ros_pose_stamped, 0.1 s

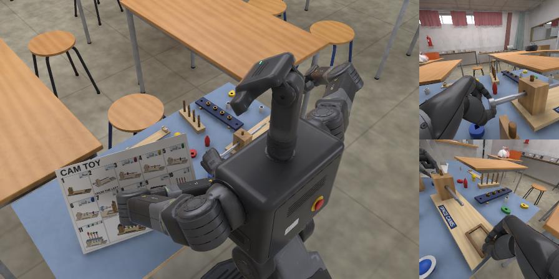R 377 -545 771, -23 37 -90, 85 53 0, 0, tips 15 38 124, 16 55 126, 7 44 74, -10 40 66, -21 39 60. L 358 -150 812, 33 -60 -73, -92 -4 -39, 9, tips 14 -30 124, 15 -64 125, 6 -44 64, -10 -41 57, -22 -41 52. Base. Camera -318 509 1878, 52 -47 -72, -67 -74 0
right_pose: {position: {x: 0.3772, y: -0.5452, z: 0.7709}, orientation: {x: -0.472, y: -0.852, z: -0.109, w: 0.198}}
right_gripper: {position: 0.0000}
right_thumb: {thumb_x: 0.0153, thumb_y: 0.0383, thumb_z: 0.1244}
right_index: {index_x: 0.0161, index_y: 0.0553, index_z: 0.1256}
right_middle: {middle_x: 0.0066, middle_y: 0.0438, middle_z: 0.0739}
right_ring: {ring_x: -0.0097, ring_y: 0.0404, ring_z: 0.0660}
right_little: {little_x: -0.0214, little_y: 0.0386, little_z: 0.0597}
left_pose: {position: {x: 0.3578, y: -0.1497, z: 0.8124}, orientation: {x: 0.625, y: -0.688, z: 0.360, w: 0.084}}
left_gripper: {position: 0.0089}
left_thumb: {thumb_x: 0.0137, thumb_y: -0.0300, thumb_z: 0.1239}
left_index: {index_x: 0.0151, index_y: -0.0643, index_z: 0.1250}
left_middle: {middle_x: 0.0064, middle_y: -0.0436, middle_z: 0.0639}
left_ring: {ring_x: -0.0095, ring_y: -0.0409, ring_z: 0.0570}
left_little: {little_x: -0.0216, little_y: -0.0410, little_z: 0.0516}
base: {forward: 0.0000, left: 0.0000, turn_left: 0.000}

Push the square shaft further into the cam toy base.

right_pose: {position: {x: 0.3764, y: -0.5452, z: 0.7657}, orientation: {x: -0.471, y: -0.853, z: -0.108, w: 0.198}}
right_thumb: {thumb_x: 0.0083, thumb_y: 0.0365, thumb_z: 0.1243}
right_index: {index_x: 0.0155, index_y: 0.0557, index_z: 0.1256}
right_middle: {middle_x: 0.0065, middle_y: 0.0438, middle_z: 0.0739}
right_little: {little_x: -0.0211, little_y: 0.0387, little_z: 0.0591}
left_pose: {position: {x: 0.3586, y: -0.1592, z: 0.8140}, orientation: {x: 0.649, y: -0.680, z: 0.311, w: 0.143}}
left_gripper: {position: 0.0000}
left_thumb: {thumb_x: 0.0178, thumb_y: -0.0520, thumb_z: 0.1165}
left_index: {index_x: 0.0191, index_y: -0.0432, index_z: 0.1170}
left_middle: {middle_x: 0.0063, middle_y: -0.0441, middle_z: 0.0633}
left_ring: {ring_x: -0.0101, ring_y: -0.0414, ring_z: 0.0566}
left_little: {little_x: -0.0212, little_y: -0.0409, little_z: 0.0518}
base: {forward: 0.0000, left: -0.0002, turn_left: 0.000}
